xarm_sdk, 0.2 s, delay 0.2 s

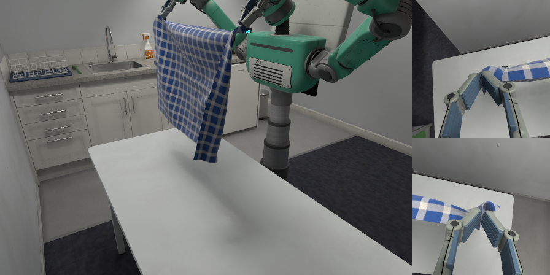R 560 -159 667, 65 -1 -76, -1 -100 0, 4. L 565 402 666, 65 -1 -76, -1 -100 0, 3. Base. Camera 1056 1046 715, -45 -78 -43, -86 50 -1
right.set_servo_cartesian([560.2, -158.6, 667.1, -180.0, -40.3, -0.5])
right.set_gripper_position(28)
left.set_servo_cartesian([565.0, 401.6, 666.3, 179.7, -40.3, -0.2])
left.set_gripper_position(21)
base.move(0.0, 0.0, 0.0)

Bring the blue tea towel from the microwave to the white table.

right.set_servo_cartesian([642.8, -119.2, 614.9, -180.1, -42.5, -0.5])
right.set_gripper_position(43)
left.set_servo_cartesian([648.1, 442.1, 613.6, 179.7, -42.5, 0.0])
left.set_gripper_position(0)
